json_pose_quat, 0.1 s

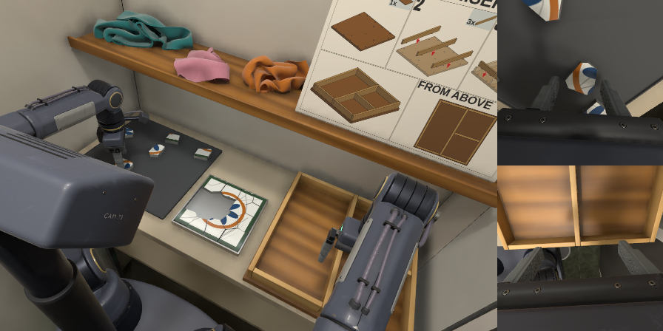R 279 -361 173, 0 0 -100, 0 -100 0, 110. L 396 344 42, 0 -1 -100, -81 -59 0, 60. Base. Camera -87 -225 717, 68 21 -70, 41 -91 12
{"right": {"position": [0.279, -0.361, 0.173], "rotation": [0.000, -1.000, 0.001, 0.001], "gripper": 0.110}, "left": {"position": [0.396, 0.344, 0.042], "rotation": [0.002, 0.892, -0.452, 0.004], "gripper": 0.060}, "base": [0.000, 0.000, 0.000]}

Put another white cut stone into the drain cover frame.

{"right": {"rotation": [0.000, -1.000, 0.001, 0.000]}, "left": {"position": [0.396, 0.345, 0.041], "rotation": [0.000, 0.892, -0.452, 0.003]}}
